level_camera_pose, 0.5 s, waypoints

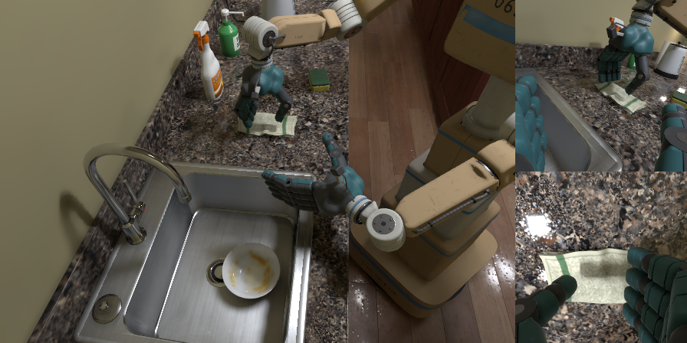R -34 711 828, -2 100 -1, -98 -1 21, 65, tips 0 -47 180, 43 44 184, 14 44 184, -14 44 184, -43 44 184. L 62 661 567, -57 11 81, 78 -23 58, 156, tips 0 97 180, 43 -93 183, 14 -93 183, -14 -93 183, -43 -93 183. Camera 1650, -6 77 64, 100 8 0
R492678457498600499402499521065t500500500i500500500m500500500r500500500l500500500 L516665392443511581578477558156t500500500i500500500m500500500r500500500l500500500

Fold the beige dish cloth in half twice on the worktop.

R491682457498600500402498521062t500501500i500498500m500498500r500498500l500498500
